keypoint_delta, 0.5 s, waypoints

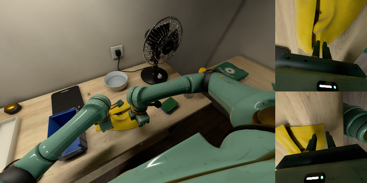R 7 516 232, 0 100 -1, 43 -1 -90, 30. L -154 513 226, -9 98 18, 41 21 -89, 10. Base. Head -25 50. Camera 555, 0 77 64, 100 0 0

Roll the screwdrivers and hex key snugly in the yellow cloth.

R483500498501500501501500501 L494500503512502477501502500 B500500500
